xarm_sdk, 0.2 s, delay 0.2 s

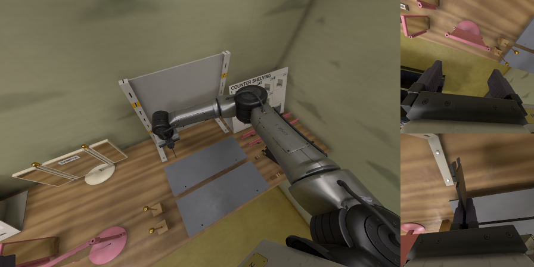R 547 -92 152, 0 0 -100, -14 -99 0, 3. L 350 341 409, 0 0 -100, 0 -100 0, 94. Head -35 58. Camera 216 -39 736, 43 -30 -85, -57 -82 0
right.set_servo_cartesian([547.4, -92.5, 151.9, 179.9, 0.3, -7.9])
right.set_gripper_position(24)
left.set_servo_cartesian([350.4, 340.8, 409.2, -179.9, 0.0, 0.0])
left.set_gripper_position(850)
head.move(-34.9, 58.0)

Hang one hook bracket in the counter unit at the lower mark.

right.set_servo_cartesian([572.2, -61.5, 152.2, 180.0, -0.1, -8.0])
right.set_gripper_position(1)
left.set_servo_cartesian([350.5, 340.8, 409.3, -180.0, 0.0, 0.0])
head.move(-34.8, 58.0)
